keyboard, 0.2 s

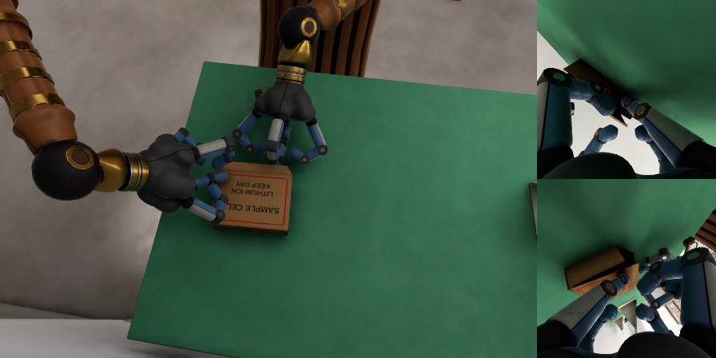R -115 630 267, 59 75 28, 68 -66 32, 20, tips 0 -5 181, 34 0 133, 0 35 132, -34 0 132. L -8 684 305, -18 57 -80, 17 82 55, 14, tips 0 -1 179, 35 0 132, 0 -34 132, -34 0 132. Base. Camera 708, -3 93 38, 100 3 0

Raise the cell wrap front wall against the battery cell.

R> r4 s2 x3 thumb 0 2 -1 L> a2 r4 w1 x1
